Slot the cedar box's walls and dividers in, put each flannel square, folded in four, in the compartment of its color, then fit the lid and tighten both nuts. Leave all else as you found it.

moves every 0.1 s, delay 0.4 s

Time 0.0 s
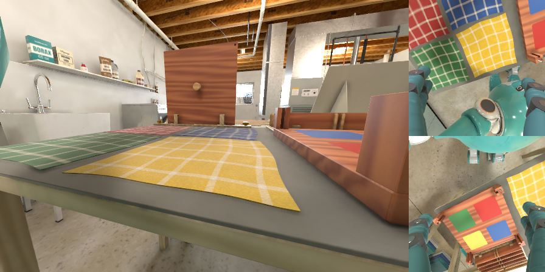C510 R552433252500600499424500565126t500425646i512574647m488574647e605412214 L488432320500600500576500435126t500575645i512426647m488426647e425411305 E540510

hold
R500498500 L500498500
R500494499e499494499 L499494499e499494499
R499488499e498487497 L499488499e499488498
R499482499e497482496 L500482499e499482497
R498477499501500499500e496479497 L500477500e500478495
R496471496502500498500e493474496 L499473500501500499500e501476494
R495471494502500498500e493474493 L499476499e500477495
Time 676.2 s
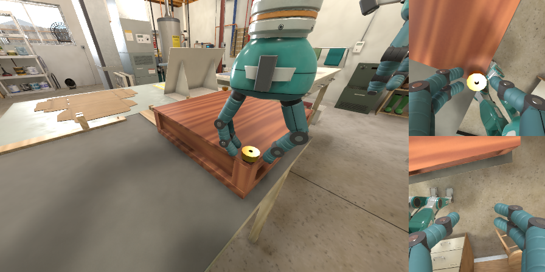C532 R575513316500600501583500556050t500466646i512533647m488533647e616420265 L514535296500600500596500472037t500528645i512473647m488474646e447463265 E470532

L500500500500445500500
L500500500500444500500
L499500500500445500500
L499500500500445500500
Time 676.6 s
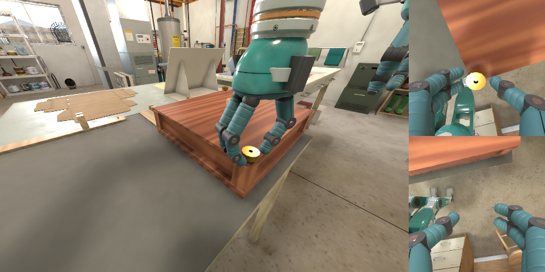C532 R575513316500600501583500556050t500466646i512533647m488533647e616420264 L514535295500600501586500552037t500528645i512473647m488474646e448461265 E470532

L500500500500447500500
L500499500500458500500
L500500500500470500500
L500500500500485500500
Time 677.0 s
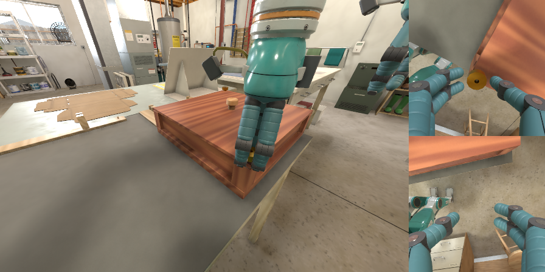C532 R575513316500600501583500556050t500466646i512533647m488533647e616420265 L514536295500600501518500598037t500528645i512473647m488474646e449460264 E470532

L500500500
hold
hold
Lt500496500i500505500m500504500
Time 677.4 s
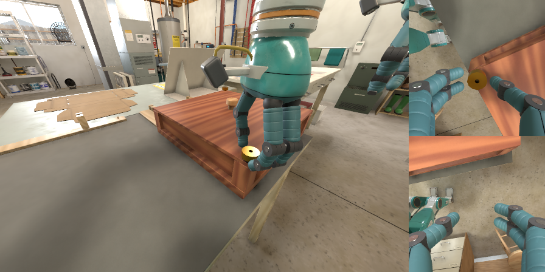C532 R575513316500600501583500556050t500466646i512533647m488533647e616420265 L514535295499600500472499596037t500528645i512473647m488474646e449459264 E470532

hold
Lt500496500i500505500m500504500
Lt500496500i500505500m500504500
Lt500496500i500505500m500504500
Lt500498500i500505500m500504500
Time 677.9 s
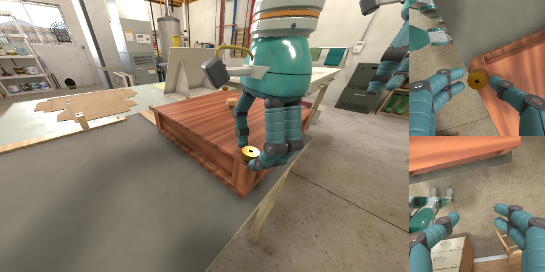C532 R575513316500600501583500556050t500466646i512533647m488533647e616420265 L514535295499600500472499596031t500525645i512476647m488476646e449459264 E470532

Lt500501500i500505500m500504500
Li500505500m500504500
Li500500499m500504500
Li500499500m500505500
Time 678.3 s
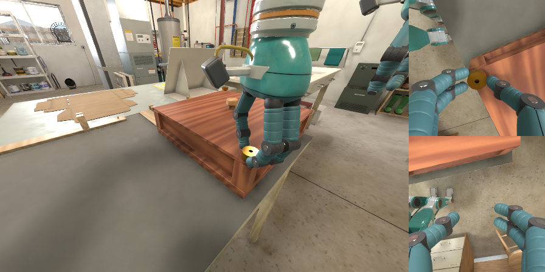C532 R575513316500600501583500556050t500466646i512533647m488533647e616420264 L514535295499600500472499596023t500522645i512482647m488481646e449459264 E470532

Lt500496499i500504499m500501499
Lt500492498i500507498m500504498
Lt500493498i500506498m500503498
L500500500500502500500t500493498i500506498m500505498
L500500500500512500500
